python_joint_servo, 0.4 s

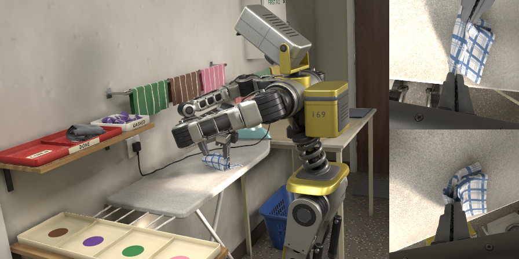R joints 89 4 -103 62 99 -96 -121, 475 -46 964, -21 -23 -95, 0 -97 24, 2. L joints 73 17 -87 113 59 -82 97, 373 -46 962, 24 -23 -94, 0 -97 24, 2. Torso joints 476. Base. Camera -519 1483 1513, 55 -80 -24, -84 -54 -10
right.servo_j([1.559, 0.071, -1.804, 1.081, 1.720, -1.671, -2.120])
right.gripper.move(0.002)
left.servo_j([1.266, 0.297, -1.521, 1.968, 1.021, -1.431, 1.691])
left.gripper.move(0.002)
torso.move(0.476)
base.move(0.000, 0.000, 0.000)

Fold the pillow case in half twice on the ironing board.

right.servo_j([1.477, -0.058, -1.833, 0.914, 1.679, -1.643, -2.145])
right.gripper.move(0.000)
left.servo_j([1.191, 0.396, -1.571, 1.993, 0.934, -1.334, 1.658])
left.gripper.move(0.000)
torso.move(0.484)
